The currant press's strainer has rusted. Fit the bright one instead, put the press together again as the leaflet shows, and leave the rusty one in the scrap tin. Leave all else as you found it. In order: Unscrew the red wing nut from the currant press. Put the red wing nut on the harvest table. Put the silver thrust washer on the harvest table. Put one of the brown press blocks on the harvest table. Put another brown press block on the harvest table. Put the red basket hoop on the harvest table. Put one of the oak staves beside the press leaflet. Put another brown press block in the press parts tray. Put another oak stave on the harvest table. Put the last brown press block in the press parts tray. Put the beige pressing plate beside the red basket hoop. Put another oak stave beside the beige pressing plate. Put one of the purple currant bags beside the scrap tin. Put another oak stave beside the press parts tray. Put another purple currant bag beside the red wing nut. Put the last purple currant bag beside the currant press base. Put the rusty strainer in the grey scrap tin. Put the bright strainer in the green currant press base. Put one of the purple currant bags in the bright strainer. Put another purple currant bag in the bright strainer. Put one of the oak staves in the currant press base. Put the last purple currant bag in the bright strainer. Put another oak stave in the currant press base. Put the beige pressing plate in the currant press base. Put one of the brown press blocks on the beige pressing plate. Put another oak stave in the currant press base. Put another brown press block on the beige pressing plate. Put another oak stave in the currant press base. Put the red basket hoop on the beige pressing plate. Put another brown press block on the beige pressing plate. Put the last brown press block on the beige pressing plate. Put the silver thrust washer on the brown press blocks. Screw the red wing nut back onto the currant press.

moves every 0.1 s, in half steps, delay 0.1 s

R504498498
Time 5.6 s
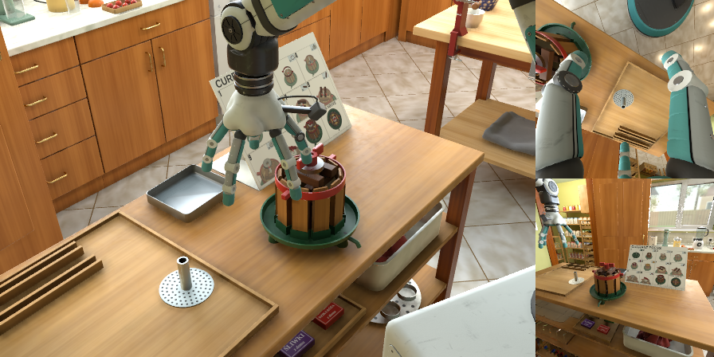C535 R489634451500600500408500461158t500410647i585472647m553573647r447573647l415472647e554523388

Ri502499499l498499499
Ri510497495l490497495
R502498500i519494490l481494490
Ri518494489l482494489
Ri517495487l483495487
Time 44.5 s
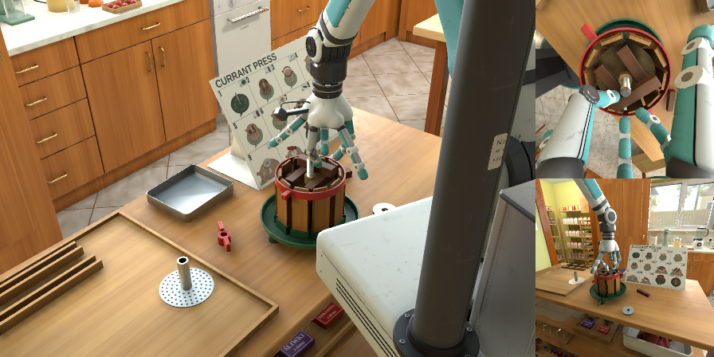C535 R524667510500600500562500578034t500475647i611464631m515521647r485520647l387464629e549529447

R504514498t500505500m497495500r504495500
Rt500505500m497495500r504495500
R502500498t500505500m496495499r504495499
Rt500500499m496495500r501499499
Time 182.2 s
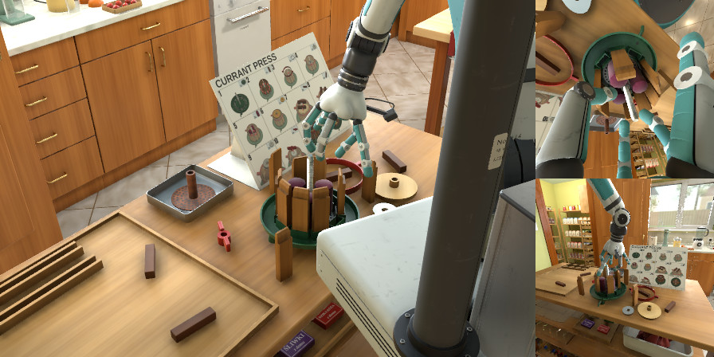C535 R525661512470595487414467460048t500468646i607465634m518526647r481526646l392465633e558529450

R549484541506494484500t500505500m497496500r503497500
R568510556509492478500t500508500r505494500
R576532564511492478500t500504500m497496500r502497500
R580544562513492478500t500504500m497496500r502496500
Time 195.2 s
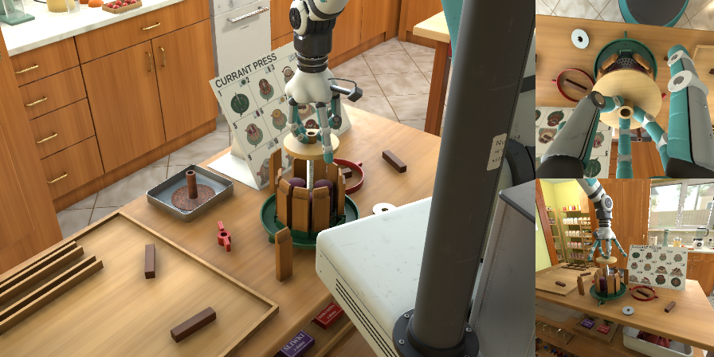C535 R516652509500600500400500504017t500484646i593470644m510514646r490513647l403468642e550523438

R502506498500500500500i498500501m490490493
Ri496501502
hold
hold
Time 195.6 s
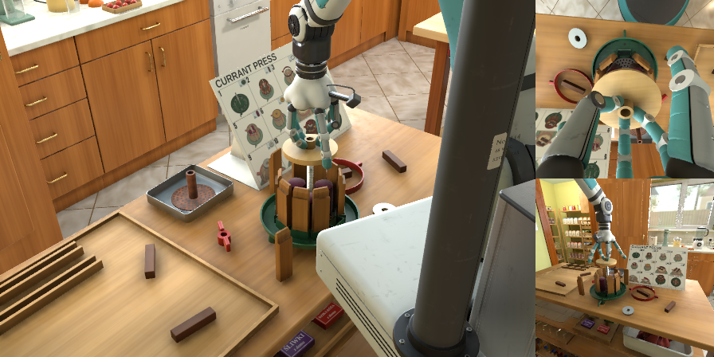C535 R515654508500600500400500504017t500484646i591471645m510514646r490513647l403468642e549524439

hold
R506498500
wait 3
R502500498
R502504498
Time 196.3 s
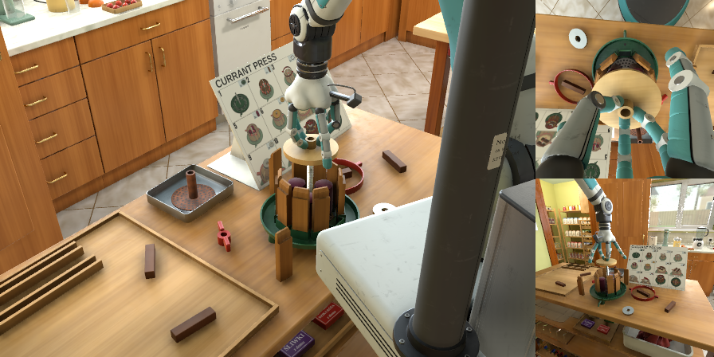C535 R516654509500600500400500504017t500484646i590471645m510514646r490513647l403468642e549524439

R502506498
R502508500
R502508500
R502510498
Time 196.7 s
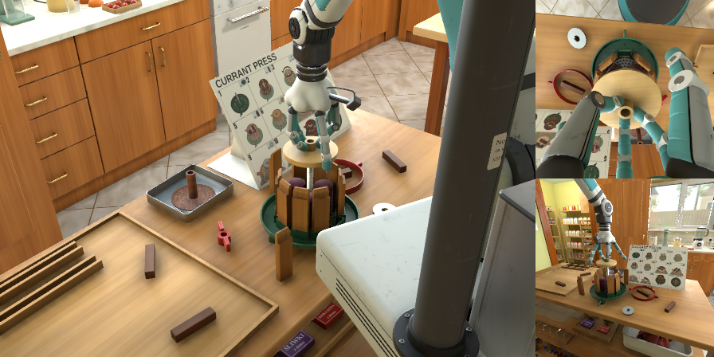C535 R516656509500600500400500504017t500484646i590471645m510514646r490513647l403468642e548525441

R502508498
R504504498
hold
hold
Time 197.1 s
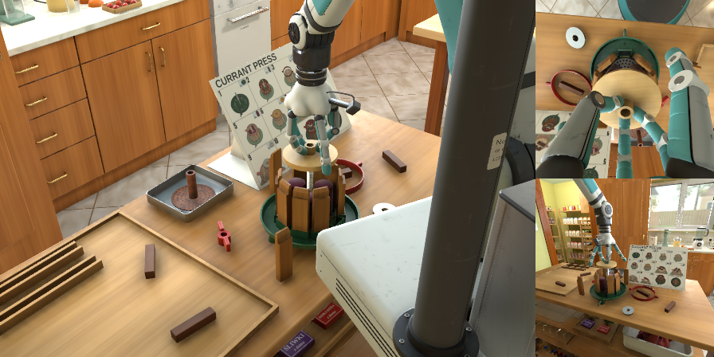C535 R516658508500600500400500504017t500484646i590471645m510514646r490513647l403468642e548526441

hold
R502520500t500515492i499500500m489490492r510486490
R502542500
R502558500
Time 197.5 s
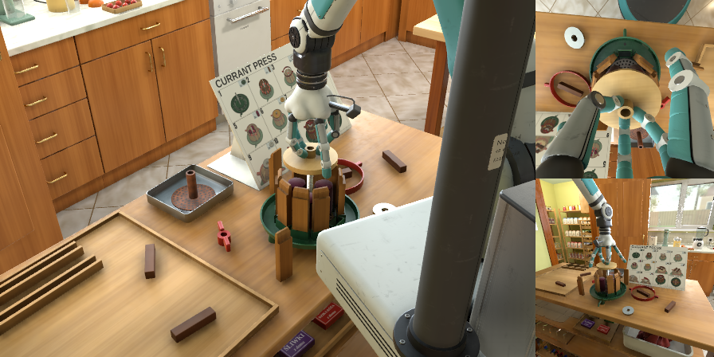C535 R516663509500600500400500504017t500484647i589471645m510514646r490513647l403468642e547528444

R502564500
R502558498
R502544498
R502524500
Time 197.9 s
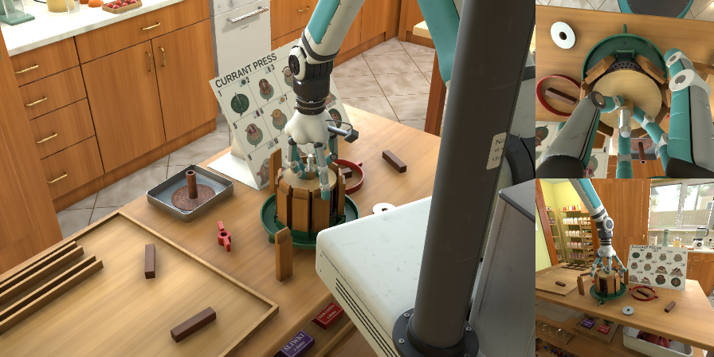C535 R515676509500600500400500504017t500484647i589471645m510514646r490513647l403468642e543534451

hold
hold
hold
Rt500511494m492493495r508490493
R502496498t500504498m497497498r503496498l499500500
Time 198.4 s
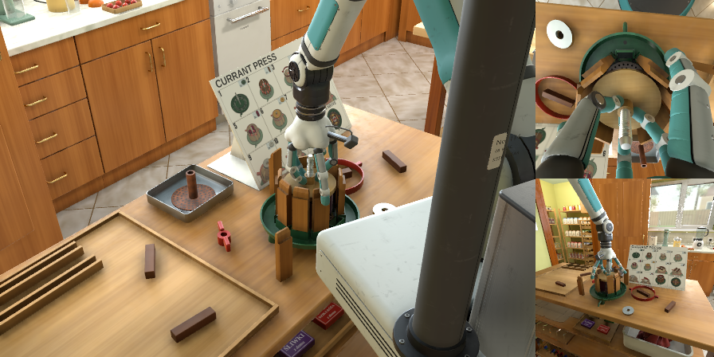C535 R515677509500600500400500504017t500484647i589471645m510515646r490513647l403468642e543534451

Rt500499500m500501500r500501500
R502494498
Rm500501500r500500499
R504492500t500500499m501501499r500500499l501500501
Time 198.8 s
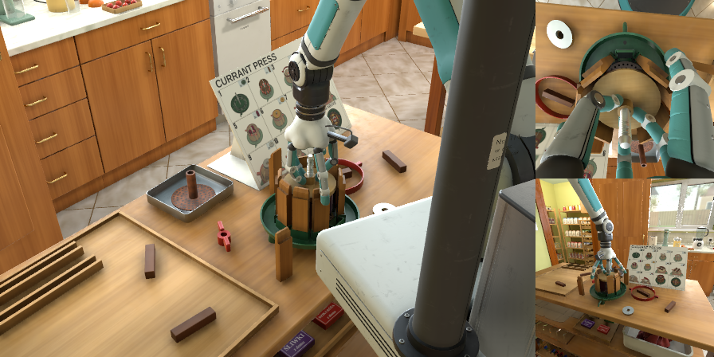C535 R515676509500600500400500504021t500482647i589471645m511516647r489514648l402468641e543534451

R504476498t500497499i502499499m502502499r498502499l500500501
R502454498t500492500i509497495m505505500r495507500l495498496
R502428498t500490500i513496492m506508501r494509500l490497492
R502412496i513496492m505506501r496507500l492497494
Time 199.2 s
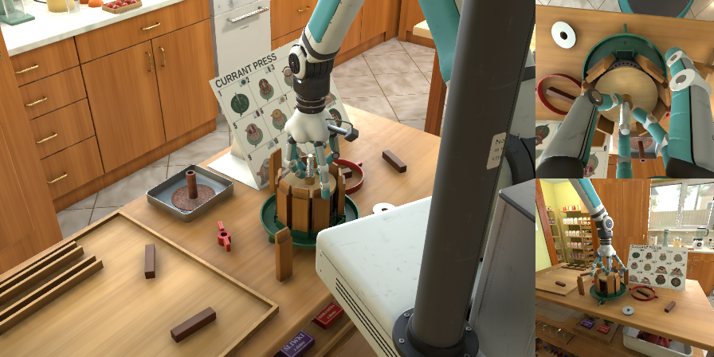C535 R515669509500600500400500504031t500477647i594469643m514519646r486518647l401468641e546529446

R496418488500504500500i512496492m502503500l492497494
R485436476500508500500i509497494m501500500l490497491
R463460455498516500500i508498494m500499500l493498494
R444482432498524500500t500501500i505498495m499499500r501499500l494498494
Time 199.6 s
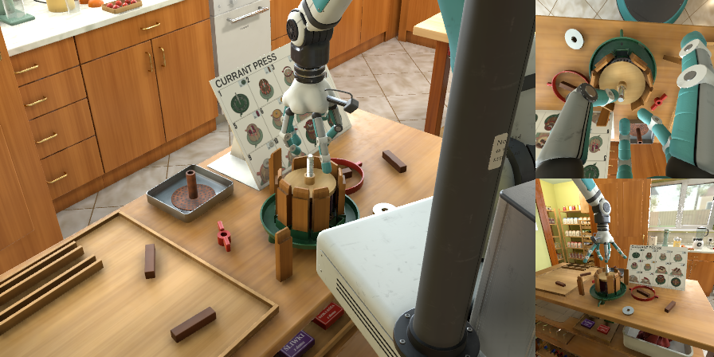C535 R514654506500600501400500507042t500471646i607465634m517524646r483523647l393465635e548524438

R431502414500528500500t500503499m498498499r502498499l496499496
R427514408500532500500t500501500m499499500r501499500l496499497
R427522408500532502500i502499498l498499498
R427528408498532502500i502500498l496499496
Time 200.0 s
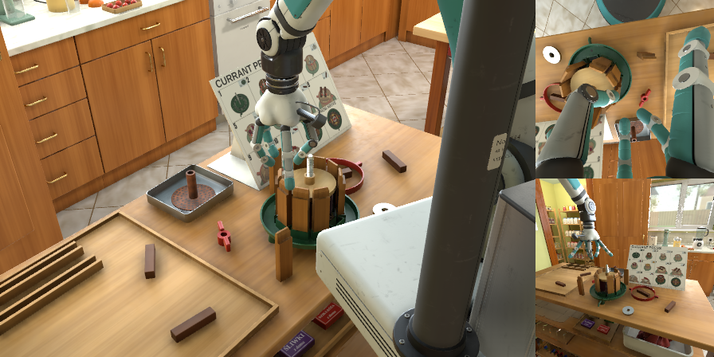C535 R499654488501600501404500528038t500473646i609464633m516522646r484522646l391465632e544521430

R429536410498532502500l498499498
R429542412500530502500i504499496
R429546412500530502500i507498494
R431550412498530502500
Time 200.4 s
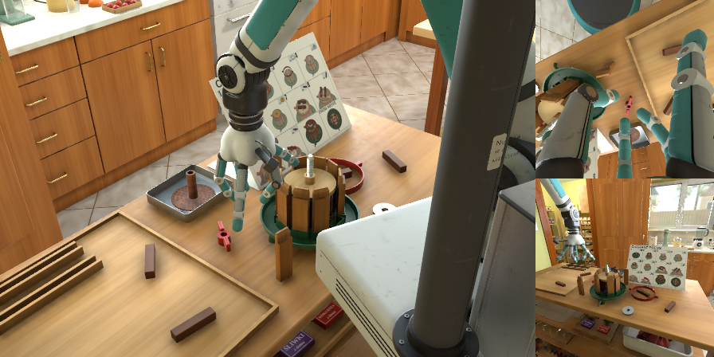C535 R483662469500600501414500550039t500473646i608465634m516522646r484522647l387463629e535523425

R431554416498528502500i504499496
R433560418498528502500i502499498
R438564422500526502500i502499498
R442568428500524502500
